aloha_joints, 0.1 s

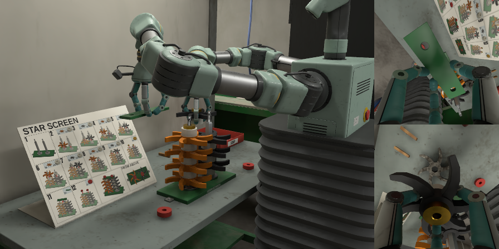R joints 98 9 -93 78 -117 109 30, 536 6 970, 0 0 -100, -100 -7 0, 45, tips 0 -30 146, 27 15 145, -27 16 145. L joints 113 64 -91 102 -128 138 -12, 437 389 1079, 0 0 -100, 100 0 0, 38, tips 0 38 147, 14 -16 142, -14 -16 142. Torso joints 329. Base. Camera -348 1234 1331, 59 -77 -25, -80 -61 1
[1.978, 1.123, -1.580, 1.780, -2.230, 2.400, -0.214, 0.27, 0.000, 0.038, 0.147, 0.014, -0.016, 0.142, -0.014, -0.016, 0.142, 1.714, 0.159, -1.618, 1.366, -2.047, 1.911, 0.517, 0.32, 0.000, -0.030, 0.146, 0.027, 0.015, 0.145, -0.027, 0.016, 0.145, 0.329, 0.000, 0.000, 0.000]

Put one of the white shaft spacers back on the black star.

[1.981, 1.123, -1.580, 1.781, -2.230, 2.403, -0.214, 0.16, 0.000, 0.014, 0.139, 0.007, -0.003, 0.137, -0.007, -0.004, 0.136, 1.821, 0.110, -1.568, 1.418, -1.995, 2.004, 0.580, 0.22, 0.000, -0.011, 0.138, 0.004, 0.002, 0.134, -0.003, 0.002, 0.134, 0.329, 0.000, 0.000, 0.000]
